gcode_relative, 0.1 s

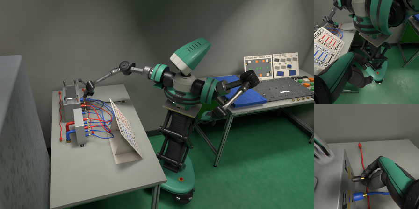R 191 -860 911, 26 -42 -87, -94 -30 -13, 4, tips 13 31 125, 24 47 125, 6 53 127, -10 41 61, -21 40 55. L 254 291 1143, -35 20 -92, 32 94 9, 29, tips 15 -25 124, 24 -69 125, 7 -68 125, -10 -40 66, -21 -39 60. Base. Camera 1542 464 2093, -76 -34 -56, -45 89 8

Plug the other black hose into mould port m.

T1 G91 G1 X0.0 Y0.0 Z0.0 A0.0 B0.0 C0.0 S0.0
T1 M100 (thumb) -0.1 -1.3 0.5
T1 M100 (index) 0.6 1.7 1.9
T1 M100 (middle) 0.7 1.3 0.6
T2 G91 G1 X0.0 Y0.0 Z0.0 A0.0 B0.0 C0.0 S29.2
